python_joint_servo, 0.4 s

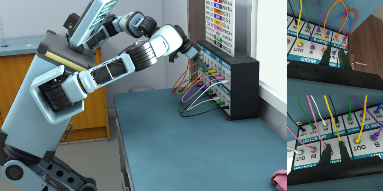R joints 143 6 -99 67 -103 73 -116, 702 -11 1054, 64 -1 -77, 1 100 -1, 24. L joints 153 39 -103 104 -103 81 -105, 608 201 1074, 63 11 -77, -16 99 1, 24. Torso joints 341. Base. Camera 216 -1773 1540, 11 94 -32, 99 -13 -6
right.servo_j([2.497, 0.108, -1.735, 1.167, -1.804, 1.281, -2.018])
right.gripper.move(0.024)
left.servo_j([2.674, 0.684, -1.789, 1.823, -1.791, 1.407, -1.838])
left.gripper.move(0.024)
torso.move(0.341)
base.move(0.000, 0.000, 0.000)

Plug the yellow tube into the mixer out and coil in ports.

right.servo_j([2.601, 0.359, -1.760, 1.629, -1.812, 1.382, -1.761])
left.servo_j([2.666, 0.739, -1.726, 2.005, -1.804, 1.516, -1.698])
